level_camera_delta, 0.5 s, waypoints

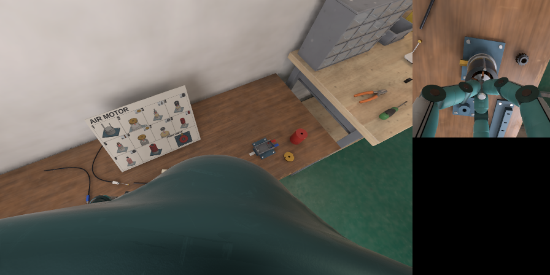R -338 726 33, 0 100 0, 6 0 -100, 5, tips 0 -10 151, 10 6 151, -9 5 151. Base. Camera 840, 0 90 44, 100 0 0

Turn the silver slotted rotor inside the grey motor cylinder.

R500500500500509500495t500508495i489493493m510494494 B500500500
